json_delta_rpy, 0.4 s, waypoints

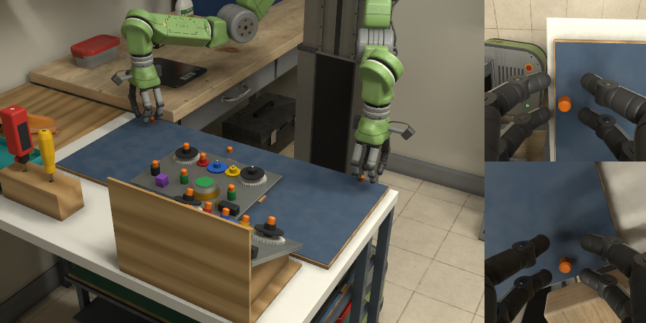R 426 -308 42, 0 0 -100, -26 -96 0, 26, tips 18 -21 147, 18 21 146, -18 21 146, -18 -21 146. L 321 334 43, 0 0 -100, 99 12 0, 26, tips 19 21 146, 18 -21 146, -18 -21 147, -18 21 147. Base. Camera 1470 883 793, -67 -54 -50, -63 78 -1

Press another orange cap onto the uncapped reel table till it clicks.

{"right": {"position": {"x": 1.6, "y": -0.8, "z": -13.2}, "rotation": {"roll": 0.0, "pitch": -0.1, "yaw": 0.0}, "thumb": {"thumb_x": 0.0, "thumb_y": -0.1, "thumb_z": 0.0}, "index": {"index_x": 0.0, "index_y": 0.1, "index_z": -0.1}, "middle": {"middle_x": 0.0, "middle_y": 1.0, "middle_z": -0.1}, "ring": {"ring_x": 0.0, "ring_y": -0.9, "ring_z": 0.4}}, "left": {"position": {"x": -0.2, "y": -0.2, "z": -15.2}, "thumb": {"thumb_x": 0.0, "thumb_y": 0.1, "thumb_z": 0.0}, "index": {"index_x": 0.0, "index_y": 0.2, "index_z": -0.4}, "middle": {"middle_x": 0.0, "middle_y": -0.6, "middle_z": 0.1}, "ring": {"ring_x": 0.0, "ring_y": -0.1, "ring_z": 0.0}}}
